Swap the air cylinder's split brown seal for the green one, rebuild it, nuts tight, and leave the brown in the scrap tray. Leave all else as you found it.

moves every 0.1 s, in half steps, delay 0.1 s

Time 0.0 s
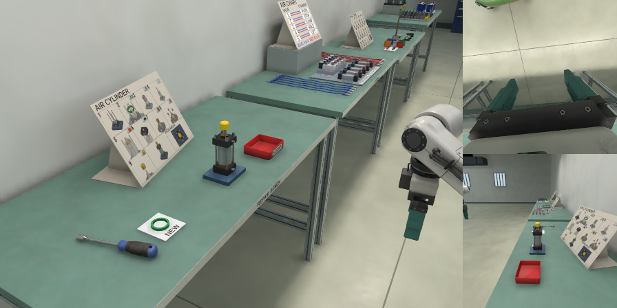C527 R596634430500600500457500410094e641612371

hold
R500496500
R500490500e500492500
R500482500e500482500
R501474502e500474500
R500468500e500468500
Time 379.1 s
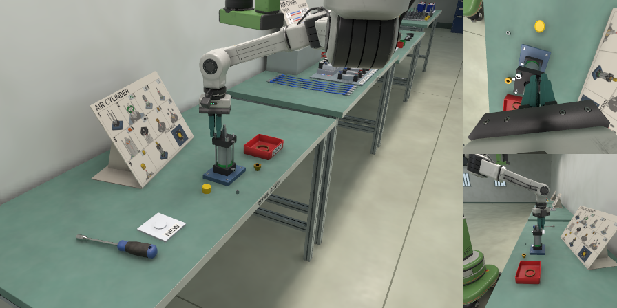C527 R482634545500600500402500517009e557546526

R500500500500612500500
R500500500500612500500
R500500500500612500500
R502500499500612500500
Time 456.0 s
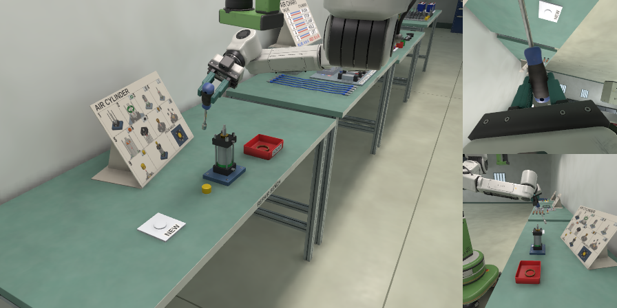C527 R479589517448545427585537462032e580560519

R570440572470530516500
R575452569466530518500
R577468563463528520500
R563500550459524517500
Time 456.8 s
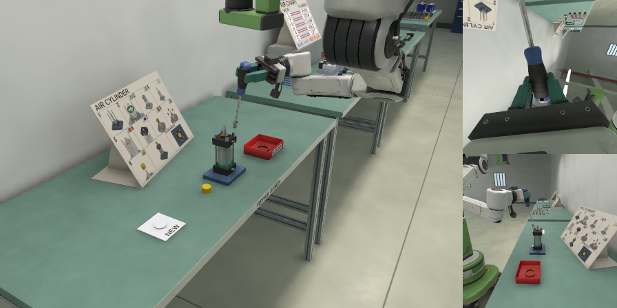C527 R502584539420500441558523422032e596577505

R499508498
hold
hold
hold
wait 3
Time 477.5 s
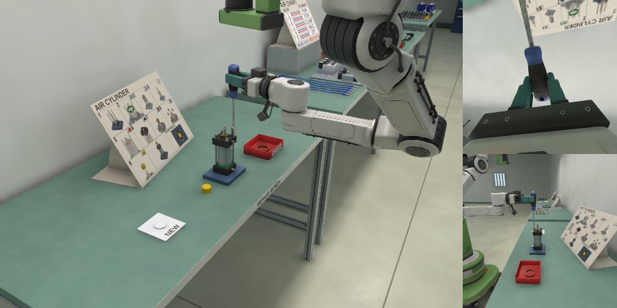C527 R495587551426499568432501426032e610598471

hold
R500502500500494500500
R498500501501484502500
R497496499500486500500
R497488499
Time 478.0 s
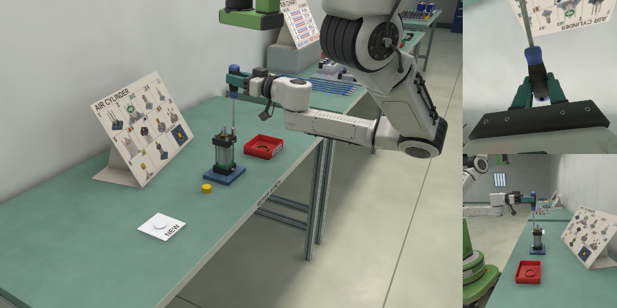C527 R495587551422499562438500422032e610598471

R499484498
R500484500
R500486500501498502500
R499486498500496500500
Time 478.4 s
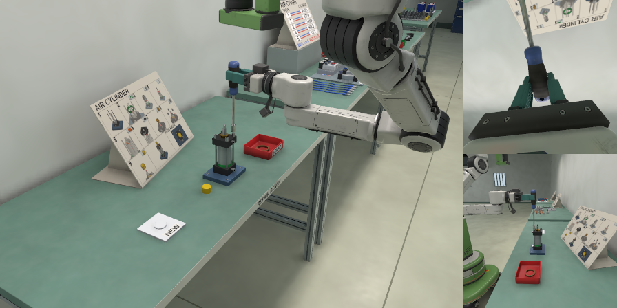C527 R494584551422498562438500422032e612596473

R497486490502488499500
R493486483504476498500
R491492480505466497500
R490498478507462496500
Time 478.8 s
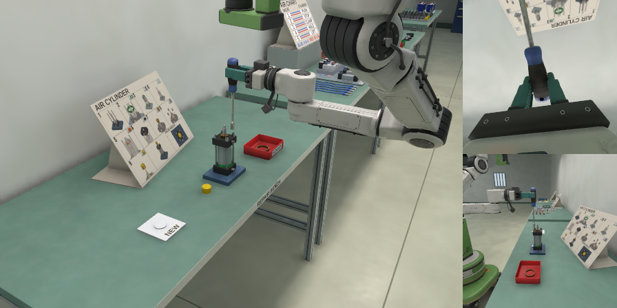C527 R493581549415498552448502415032e613594474

R492500477508462498500
R494500476506462499500
R496502475506462499500
R498502474508462498500
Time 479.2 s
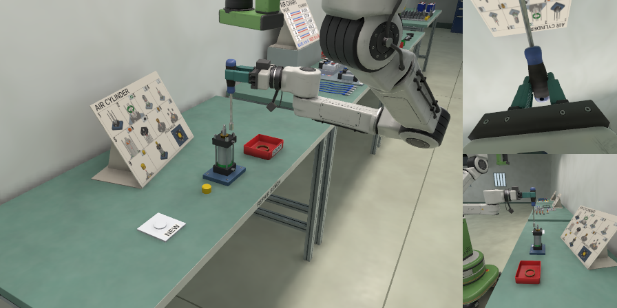C527 R492581544404498527473507404032e612594475

R500502475508462498500
R500500475506462499500
R503502476506462499500e484486534
R504502478507460501500
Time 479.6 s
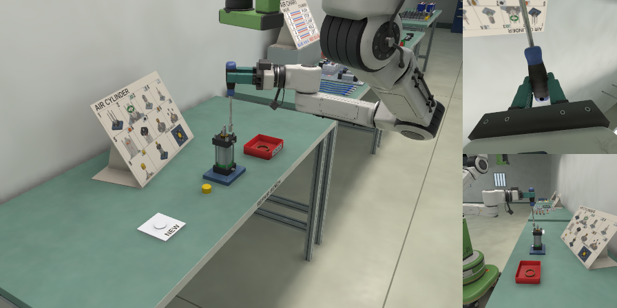C527 R492582538400498496504513401032e610591482

R506502477507460501500
R507502478505462502500
R509502479506462503500
R510502481506462503500
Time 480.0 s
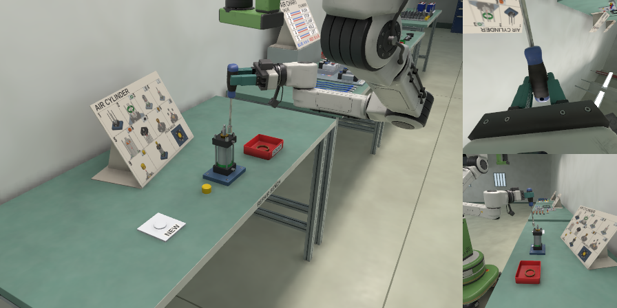C527 R494583533405497468531517406032e605587490

R510502481506462503500
R511502483506462503500
R511508487505468502500
R509510491504476503500
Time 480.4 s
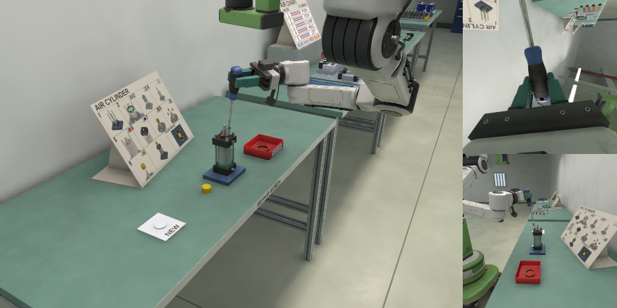C527 R496583530415497447552522417032e601583497

R506508494503486501500
hold
hold
hold
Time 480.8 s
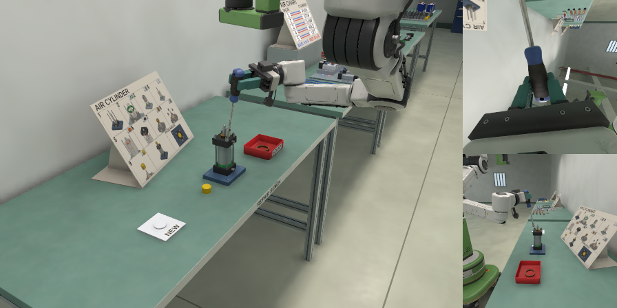C527 R497585530420498440558523422032e597581501

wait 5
R499504498
R499510498499500503500
R499510498
R499506498
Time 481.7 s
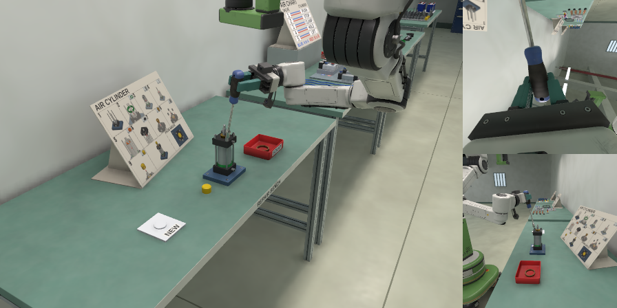C527 R497586529420497440558523422032e597582501

R498504501
R496502505
R495500507
R493500508500502500500
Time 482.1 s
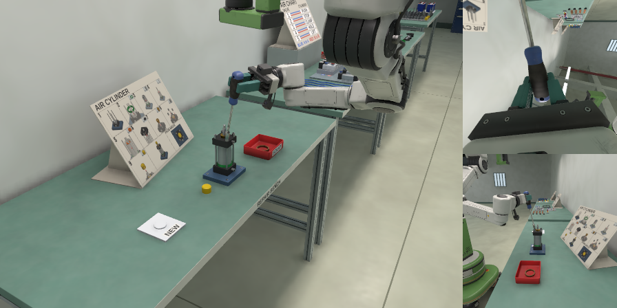C527 R496587530420497440558523422032e596582501

R488500511496504497500
R483498516493506495500
R479498520489508492500
R478498523488510490500
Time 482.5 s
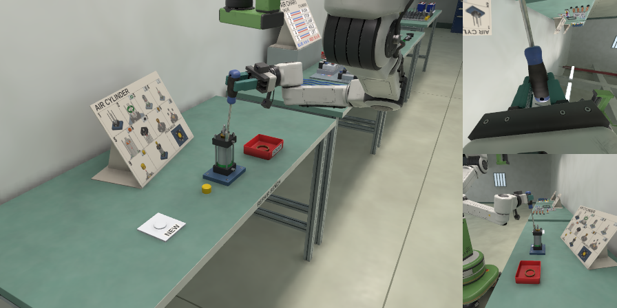C527 R494586532419497442557517419032e595581502

R480500522489514492500
R482502521489518492500
R487504518491522496500
R491500514492524498500
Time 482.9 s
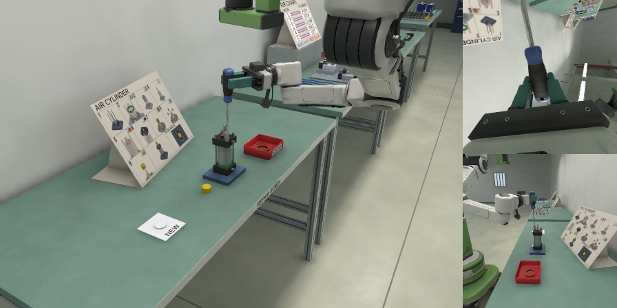C527 R490587537413498451549505413032e595581503

R495500512495524498500
R495502507497522499500
R497502504497514499500
hold
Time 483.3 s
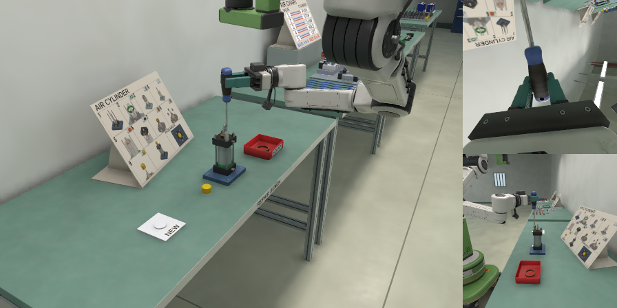C527 R489587539406498466534501406032e600584497

hold
hold
R498504501500516500500
R498504501500532500500
R499504503500538500500
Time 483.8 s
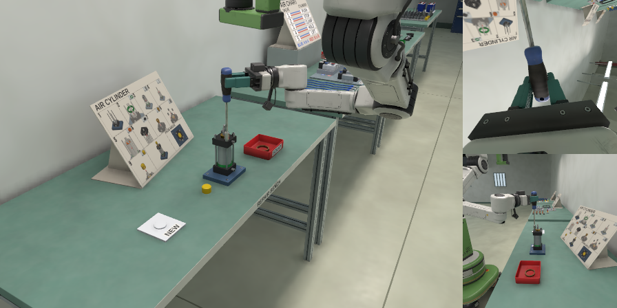C527 R489587539405498470530501405032e601585495

R499504503500538500500
R499504503500540500500
R500504504500542500500
R500504504498540501500
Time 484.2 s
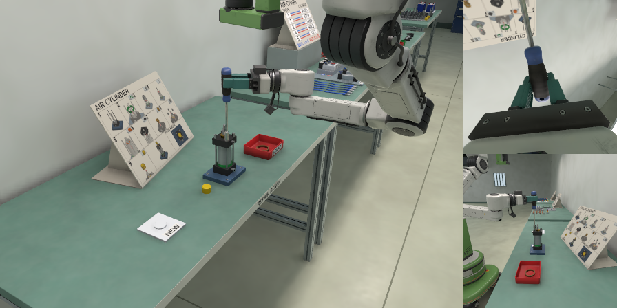C527 R489587540400498500500501400032e608593481

R500504504498540501500
R500504504498540501500
R500504504498542501500
R500504504498542501500
